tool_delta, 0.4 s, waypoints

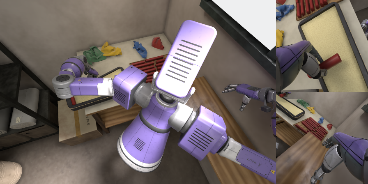R 500 634 325, 0 100 0, -43 0 90, 96, tips 15 -12 123, 21 106 124, 4 106 125, -13 107 122. L -359 878 607, -36 89 -29, -69 -46 -55, 11, tips 14 -29 124, 15 -65 126, 6 -45 63, -10 -43 56. Base. Camera 1006, 0 86 51, 100 0 0

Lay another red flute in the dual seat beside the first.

R500500500 L505601556497492515489t501492498i501509498m500500500r500500500 B500500500
